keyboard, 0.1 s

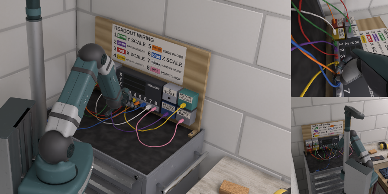R 11 1043 1837, 58 71 41, -23 -34 91, 0, tips 15 28 125, 20 41 118, 5 40 64. Base. Camera 1118, 3 48 88, 100 -6 0

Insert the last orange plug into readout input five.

> w1 thumb 0 3 -1 index 0 3 1
